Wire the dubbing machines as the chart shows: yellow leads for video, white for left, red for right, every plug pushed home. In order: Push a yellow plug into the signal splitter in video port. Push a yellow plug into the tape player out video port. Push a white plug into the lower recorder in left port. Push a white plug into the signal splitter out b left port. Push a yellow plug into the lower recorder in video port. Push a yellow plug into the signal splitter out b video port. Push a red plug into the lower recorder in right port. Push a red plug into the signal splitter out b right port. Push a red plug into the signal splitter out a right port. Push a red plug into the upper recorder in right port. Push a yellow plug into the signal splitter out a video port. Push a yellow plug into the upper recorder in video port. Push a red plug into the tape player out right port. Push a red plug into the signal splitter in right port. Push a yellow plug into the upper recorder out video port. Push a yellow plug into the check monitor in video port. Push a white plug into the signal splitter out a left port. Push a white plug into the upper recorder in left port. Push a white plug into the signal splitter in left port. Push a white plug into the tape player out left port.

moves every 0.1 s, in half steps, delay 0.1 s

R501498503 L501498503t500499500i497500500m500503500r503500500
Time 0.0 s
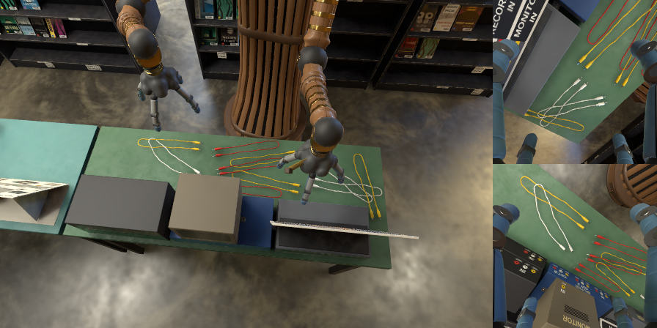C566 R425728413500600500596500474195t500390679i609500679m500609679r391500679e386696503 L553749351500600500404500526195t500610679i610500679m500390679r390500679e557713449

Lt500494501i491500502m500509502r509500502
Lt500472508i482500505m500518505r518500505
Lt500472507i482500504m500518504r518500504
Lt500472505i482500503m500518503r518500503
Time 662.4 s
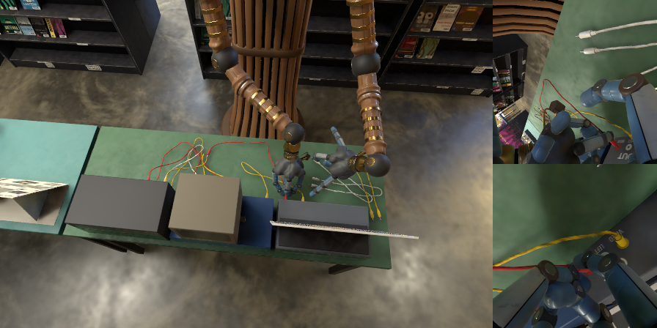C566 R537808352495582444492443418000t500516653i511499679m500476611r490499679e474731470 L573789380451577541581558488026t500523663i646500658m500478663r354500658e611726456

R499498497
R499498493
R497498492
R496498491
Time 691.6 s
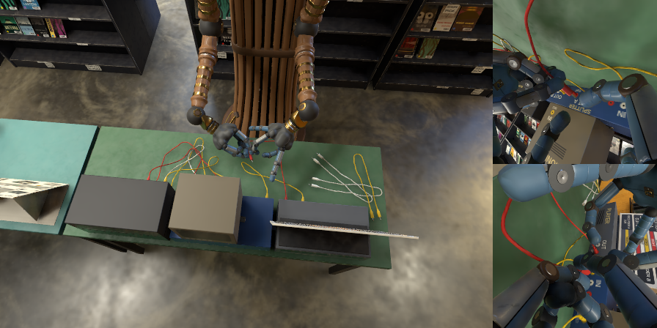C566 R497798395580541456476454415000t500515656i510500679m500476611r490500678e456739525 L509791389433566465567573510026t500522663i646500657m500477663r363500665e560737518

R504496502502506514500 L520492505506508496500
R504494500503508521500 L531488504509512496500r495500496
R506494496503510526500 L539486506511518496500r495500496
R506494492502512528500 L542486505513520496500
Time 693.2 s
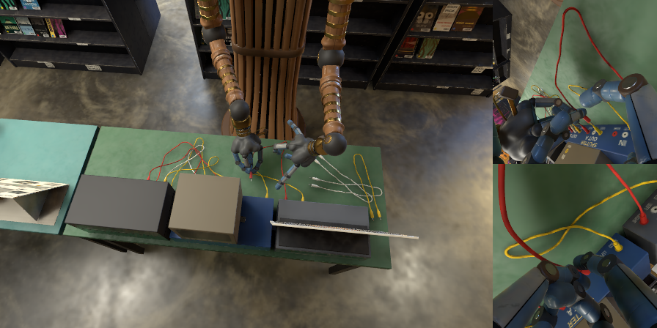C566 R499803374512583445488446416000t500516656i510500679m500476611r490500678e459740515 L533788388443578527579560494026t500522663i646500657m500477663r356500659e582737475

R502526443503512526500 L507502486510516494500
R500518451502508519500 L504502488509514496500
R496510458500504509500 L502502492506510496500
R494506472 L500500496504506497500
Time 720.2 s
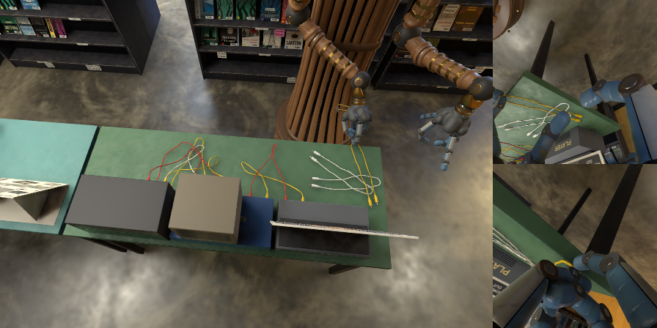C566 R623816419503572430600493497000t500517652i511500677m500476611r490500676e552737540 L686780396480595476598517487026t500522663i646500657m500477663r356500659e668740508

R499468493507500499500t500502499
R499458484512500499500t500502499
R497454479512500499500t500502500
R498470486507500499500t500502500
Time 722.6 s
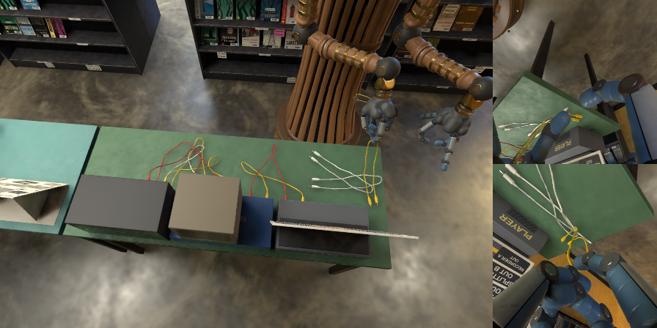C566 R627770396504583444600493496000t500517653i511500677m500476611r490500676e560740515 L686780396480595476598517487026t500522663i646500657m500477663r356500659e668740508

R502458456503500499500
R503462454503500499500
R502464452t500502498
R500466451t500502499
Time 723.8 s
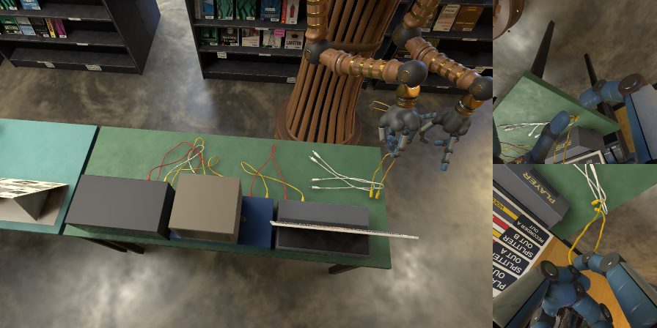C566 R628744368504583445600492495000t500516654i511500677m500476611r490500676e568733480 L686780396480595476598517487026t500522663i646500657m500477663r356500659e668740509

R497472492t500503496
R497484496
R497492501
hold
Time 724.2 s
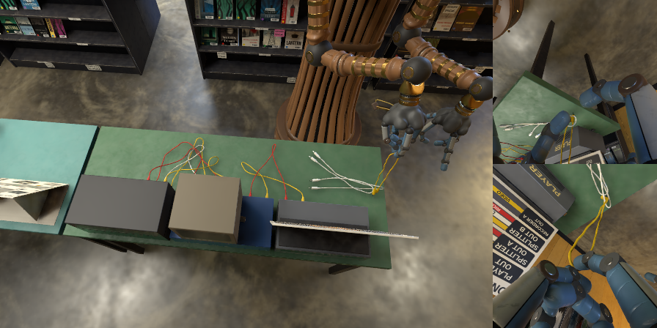C566 R628739366504583444600492495000t500517652i511500677m500476611r490500676e569731477 L686780396480595476598517487026t500522663i646500657m500477663r356500659e668740509

Rt500502499
hold
Rt500502499
Rt500502499
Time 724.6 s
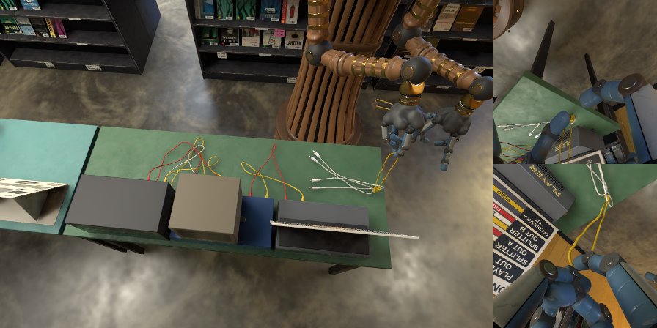C566 R628739366504583444600492495000t500517653i511500677m500476611r490500676e569731477 L686780396480595476598517487026t500522663i646500657m500477663r356500659e668740509

R496498503t500502500
Rt500502500
Rt500503498
Rt500504495
hold
R499490506t500504495
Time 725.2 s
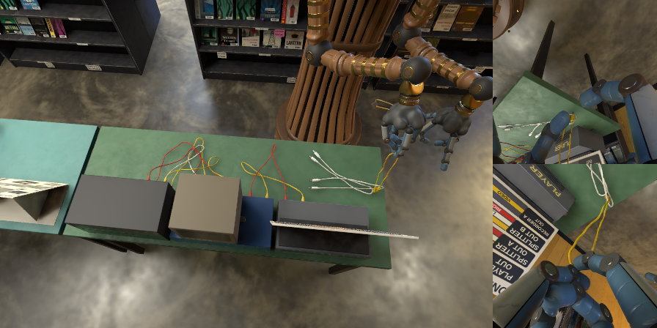C566 R628739366504583444600492495000t500516655i511500677m500476611r490500676e569731477 L686780396480595476598517487026t500522663i646500657m500477663r356500659e668740508

R499476511497500501500t500503496
R496462516495500502500
R494454521494500499500
R496452522494500499500
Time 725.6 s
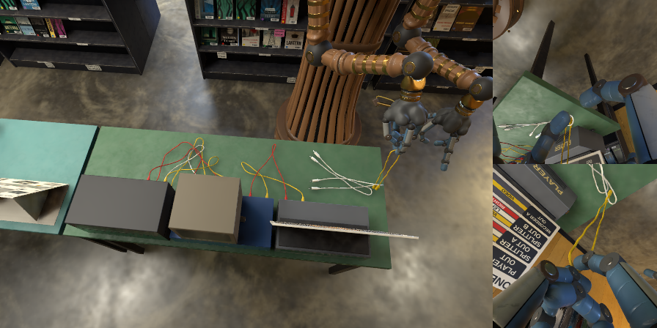C566 R628734367503581442600493495000t500517652i511500677m500476611r490500676e569731477 L686780396480595476598517487026t500522663i646500657m500477663r356500659e668740508

R495452520495500502500t500502498
R496458516t500502499
R497466514497500501500
R497478510t500502500
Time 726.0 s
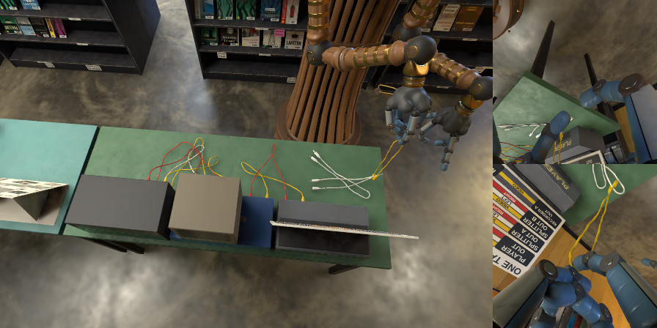C566 R627724371503579439600493496000t500517653i511500677m500476611r490500676e570731476 L686780396480595476598517487026t500522663i646500657m500477663r356500659e668740508

R497490505
Rt500502500
Rt500502498
Rt500504495
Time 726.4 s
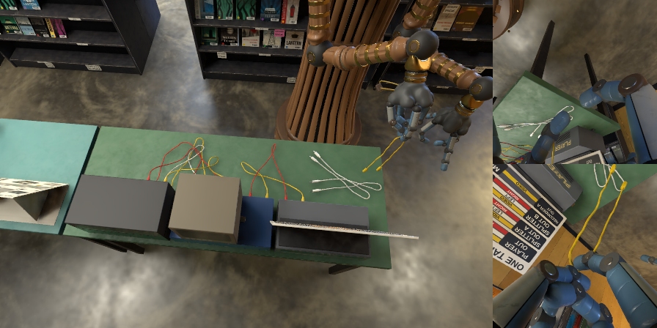C566 R627721372503579438600493496000t500515656i511500677m500476611r490500676e570731476 L686780396480595476598517487026t500522663i646500657m500477663r356500659e668740508

hold
Rt500504495
Rt500503496
hold
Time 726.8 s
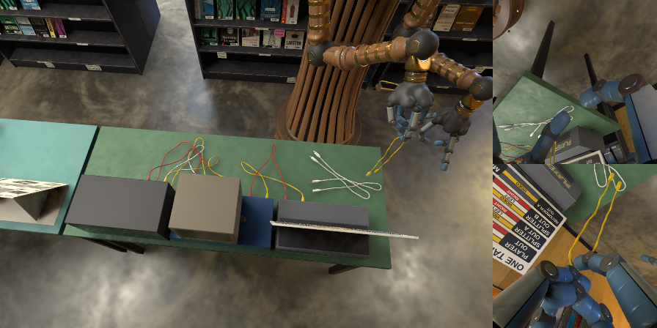C566 R627721372503579438600493496000t500517653i511500677m500476611r490500676e570731476 L686780396480595476598517487026t500522663i646500657m500477663r356500659e668740508

hold
hold
Rt500502499
hold
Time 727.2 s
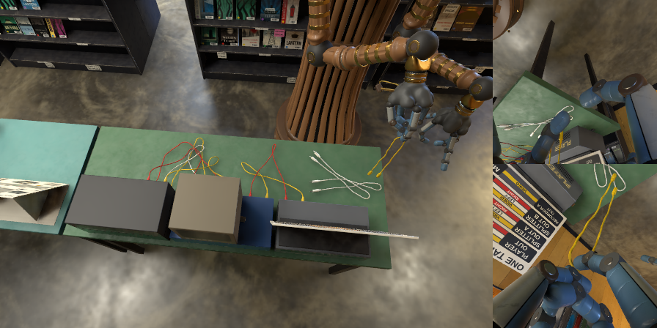C566 R627721372503579438600493496000t500517652i511500677m500476611r490500676e570731476 L686780396480595476598517487026t500522663i646500657m500477663r356500659e668740508

Rt500502499
Rt500502499
Rt500502500
R493498505501504494500t500502500
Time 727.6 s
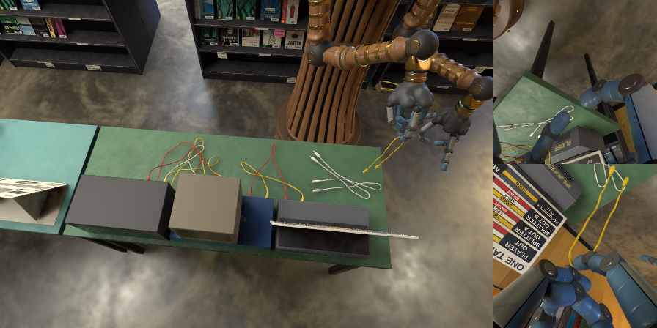C566 R627721372503579438600493496000t500517654i511500677m500475611r490500676e570731476 L686780396480595476598517487026t500522663i646500657m500477663r356500659e668740508

R484496510502510487500t500503498
R478496513504514482500t500504495
R473496513507518477500
R470496514510520476500t500504495
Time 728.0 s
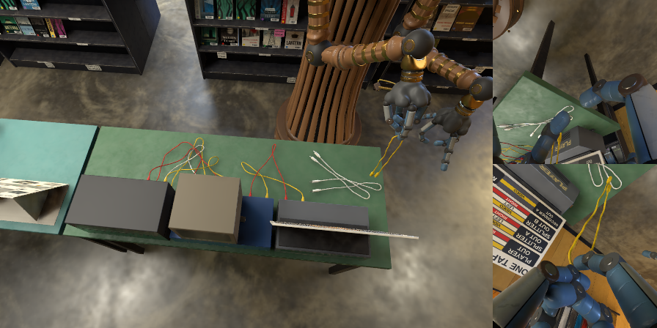C566 R625721374506579440598485489000t500516655i511500677m500476611r490500676e569732478 L686780396480595476598517487026t500522663i646500657m500477663r356500659e668740508

R470496516510518476500t500503496
R471496517507518477500
R472496515507520477500
R470496514508520475500
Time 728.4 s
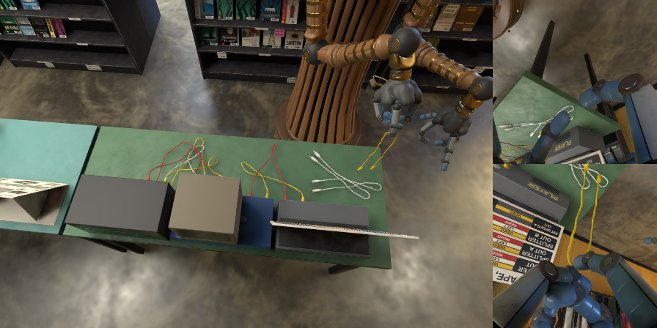C566 R619721376512582443591468474000t500517652i511500677m500476611r490500676e567733480 L686780396480595476598517487026t500522663i646500657m500477663r356500659e668740508

R470498516510518476500t500502498
R470498516509518478500t500502499
R470496514507520477500
R470498514508520475500t500502500
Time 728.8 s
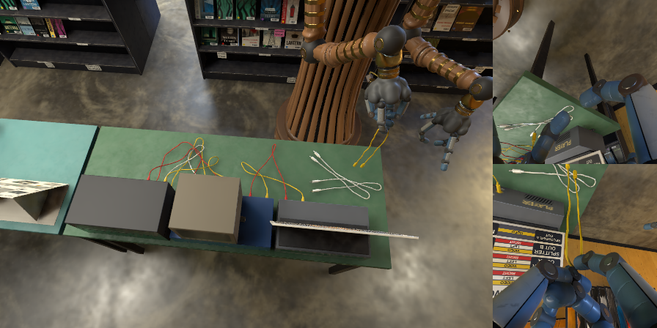C566 R613720379519582447579455459000t500517653i511500677m500476611r490500676e565734484 L686780396480595476598517487026t500522663i646500657m500477663r356500659e668740508

R470498514508518475500
R472496515507518477500t500502500
R471496517509520478500t500502498
R470498516510520476500t500504495
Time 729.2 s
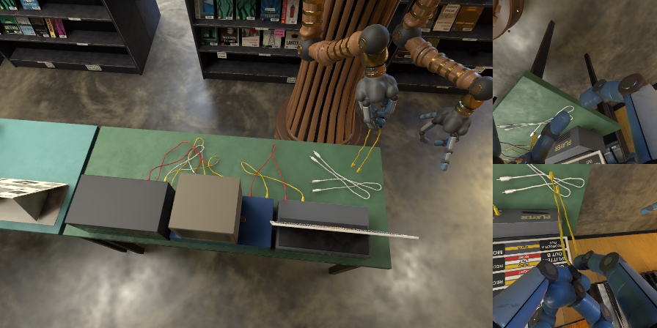C566 R607720382526581448562444445000t500515656i511500677m500476611r490500676e562736488 L686780396480595476598517487026t500522663i646500657m500477663r356500659e668740508

R470498514508518475500
R470498514507518477500t500504495
R472498515507518477500
R472498515508518475500
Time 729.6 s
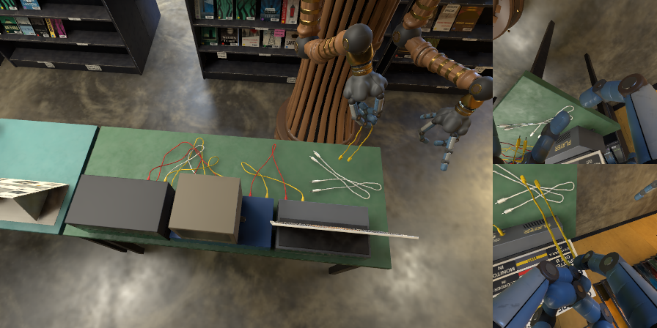C566 R601720385533579449542439433000t500517653i511500677m500476611r490500676e560737493 L686780396480595476598517487026t500522663i646500657m500477663r356500659e668740508

R472498515508518475500
R472498515507520477500
R471498517507520477500t500502498
R472496515508518475500t500502499
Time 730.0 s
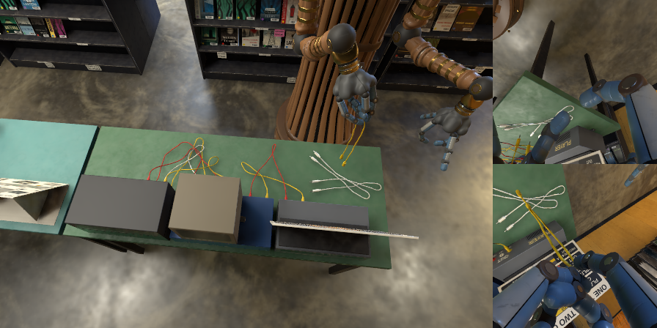C566 R595719388540576448520438424000t500517652i511500677m500476611r490500676e557738499 L686780396480595476598517487026t500522663i646500657m500477663r356500659e668740508

R470498514508518475500
R470498514507518477500t500502499
R471498517507518477500t500502500
R473498518508520475500
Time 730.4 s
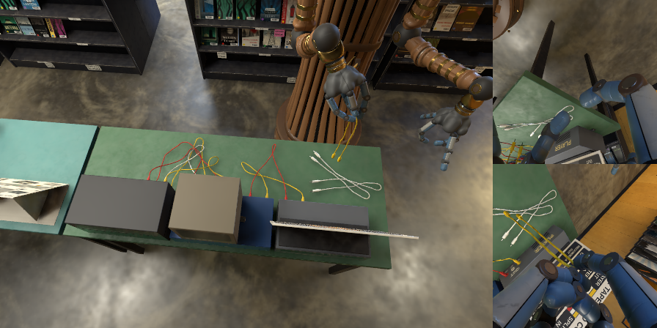C566 R589719390546571447497441419000t500517654i511500677m500476611r490500676e555739505 L686780396480595476598517487026t500522663i646500657m500477663r356500659e668740508

R474498516508520475500
R472496515507518477500t500504495
R472496515507518477500
R472496515507518477500t500504494
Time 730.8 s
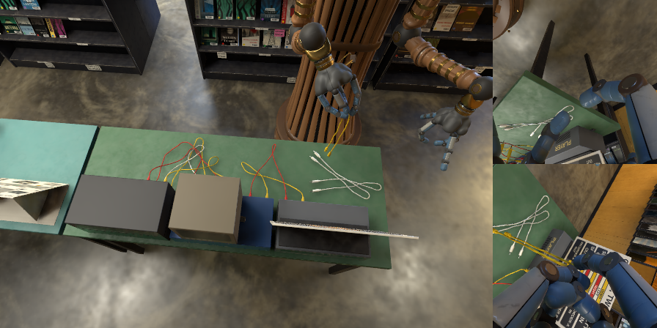C566 R583718394551565444475449418000t500515656i511500677m500476611r490501676e554740512 L686780396480595476598517487026t500522663i646500657m500477663r356500659e668740508

R475498514506516479500
R482498513506514483500
R485500513504510487500
R491500509502506492500
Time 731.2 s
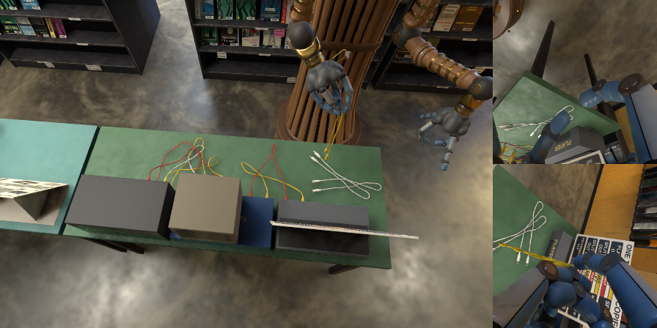C566 R578718396553560441457459420000t500517652i511500677m500476611r490501676e553740519 L686780396480595476598517487026t500522663i646500657m500477663r356500659e668740508

Rt500502499
R501498503
Rt500502499
Rt500502499
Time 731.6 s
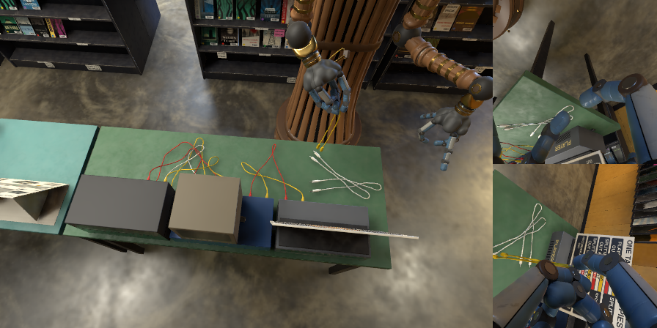C566 R577718397554559440453461420000t500517653i511500677m500476611r490501676e554740521 L686780396480595476598517487026t500522663i646500657m500477663r356500659e668740508

Rt500502500
Rt500502500
Rt500502498
Rt500504495
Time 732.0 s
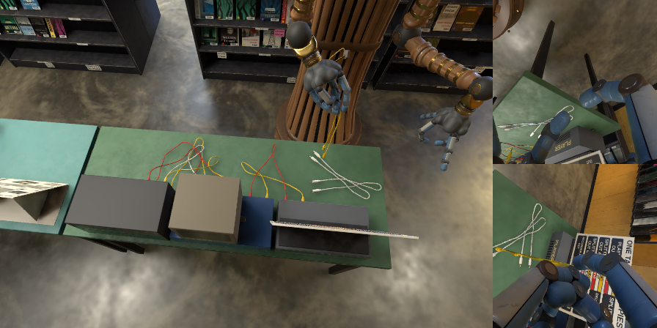C566 R577718397554559440453461420000t500515656i511500677m500476611r490501676e554740521 L686780396480595476598517487026t500522663i646500657m500477663r356500659e668740508

R501500503t500504494
Rt500504495
R501498503t500503496
hold
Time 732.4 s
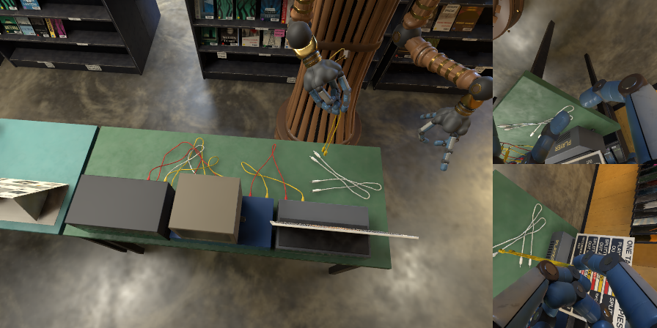C566 R577718397554559440454461420000t500517653i511500677m500476611r490501676e554740521 L686780396480595476598517487026t500522663i646500657m500477663r356500659e668740508

hold
hold
Rt500502499
hold
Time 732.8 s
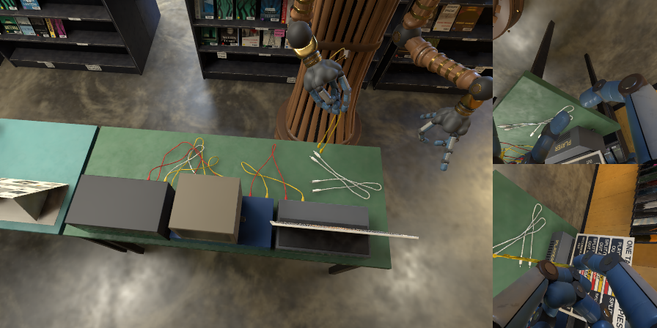C566 R577718397554559440454461420000t500517652i511500677m500476611r490501676e554740521 L686780396480595476598517487026t500522663i646500657m500477663r356500659e668740508

Rt500502499
Rt500502499
Rt500502500
Rt500502500
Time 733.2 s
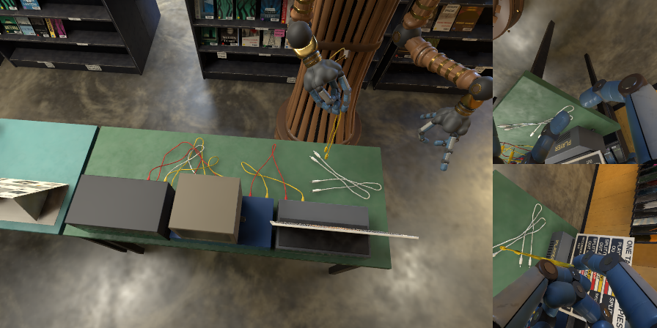C566 R577718397554559440454461420000t500517654i511500677m500475611r490501676e554740521 L686780396480595476598517487026t500522663i646500657m500477663r356500659e668740508

hold
Rt500504495
hold
Rt500504494
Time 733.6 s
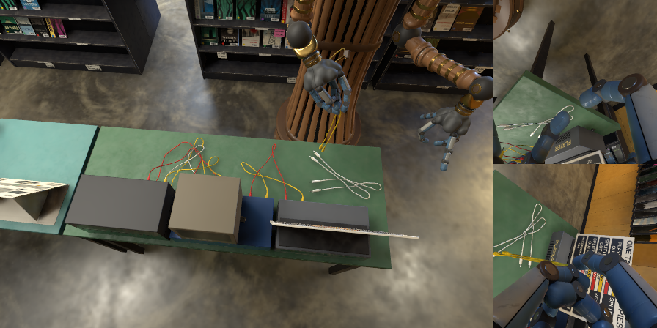C566 R577718397554559440454461420000t500515656i511500677m500476611r490501676e554740521 L686780396480595476598517487026t500522663i646500657m500477663r356500659e668740508

hold
hold
hold
hold
